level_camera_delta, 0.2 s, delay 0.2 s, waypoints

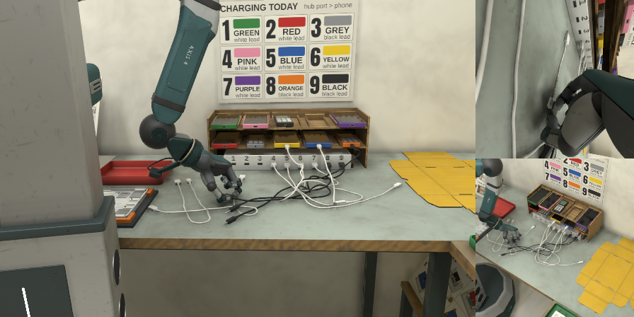R -17 352 842, 50 79 -35, 57 0 82, 4, tips 18 33 106, 18 61 108, 6 44 64. Base. Camera 1178, -1 29 96, 100 3 0

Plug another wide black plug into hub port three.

R507499521504500505498t500501500i500498499m500499505 B500500501
